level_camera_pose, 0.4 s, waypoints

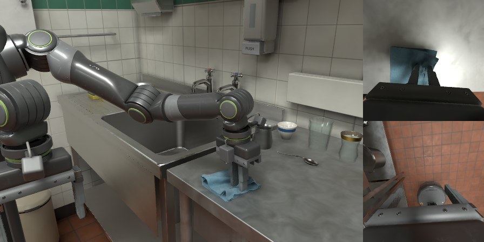R -240 315 402, 0 100 0, -81 0 -59, 110. L 136 391 640, 7 100 0, 53 -4 -84, 21. Camera 1307, -1 32 95, 100 3 0
R440579350500600500419500441110 L534598410507600500553496416021

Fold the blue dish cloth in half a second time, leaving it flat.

R440579350500600500420500441110 L533598412507600500554496416005
